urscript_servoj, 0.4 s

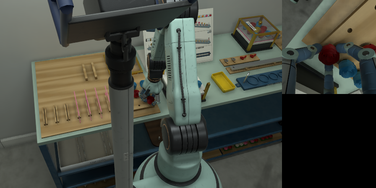R joints 9 27 129 5 16 -27, 348 -57 49, 0 0 -100, 97 24 0, 30, tips 0 -23 146, 20 11 146, -20 11 146. Torso joints 272. Base. Camera -389 317 1030, 60 -26 -75, -32 -94 7
servoj([0.1519, 0.4709, 2.2468, 0.0799, 0.2858, -0.4715])
rq_move(200)
set_thumb([0.000, -0.023, 0.146])
set_index([0.020, 0.011, 0.146])
set_middle([-0.020, 0.011, 0.146])
set_torso([0.272])
set_base([0.000, 0.000, 0.0000])

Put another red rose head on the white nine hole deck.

servoj([0.1521, 0.4567, 2.2490, 0.0767, 0.2977, -0.4684])
rq_move(227)
set_thumb([0.000, -0.018, 0.144])
set_index([0.012, 0.007, 0.142])
set_middle([-0.012, 0.007, 0.143])
